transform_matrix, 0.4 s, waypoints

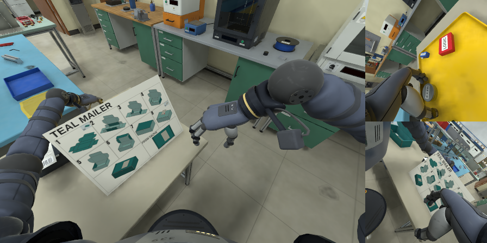R 331 -70 253, 0 0 -100, 14 99 0, 66, tips 15 6 125, 23 87 125, 7 87 125, -10 40 66, -21 39 59. L 652 523 21, 11 24 -97, -91 41 0, 72, tips 15 -3 125, 23 -90 125, 6 -90 125, -10 -40 66, -21 -39 60. Base. Head 2 50. Camera 127 3 586, 64 3 -77, 4 -100 0
right matrix: -0.991 0.136 -0.004 0.331 0.136 0.991 -0.004 -0.070 0.003 -0.005 -1.000 0.253; gripper: 0.066; thumb: 0.015 0.006 0.125; index: 0.023 0.087 0.125; middle: 0.007 0.087 0.125; ring: -0.010 0.040 0.066; little: -0.021 0.039 0.059
left matrix: -0.396 -0.912 0.109 0.652 -0.881 0.411 0.235 0.523 -0.259 -0.003 -0.966 0.021; gripper: 0.072; thumb: 0.015 -0.003 0.125; index: 0.023 -0.090 0.125; middle: 0.006 -0.090 0.125; ring: -0.010 -0.040 0.066; little: -0.021 -0.039 0.060
base: 0.000 0.000 0.000
head: 0.043 0.881

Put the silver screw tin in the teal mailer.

right matrix: -0.991 0.136 -0.004 0.331 0.136 0.991 -0.005 -0.070 0.003 -0.005 -1.000 0.253; thumb: 0.015 0.006 0.124; index: 0.024 0.087 0.126; little: -0.022 0.039 0.060
left matrix: -0.396 -0.912 0.109 0.652 -0.881 0.410 0.236 0.523 -0.259 -0.003 -0.966 0.021; gripper: 0.060; thumb: 0.015 -0.007 0.125; index: 0.023 -0.083 0.125; middle: 0.006 -0.082 0.125; little: -0.021 -0.039 0.059
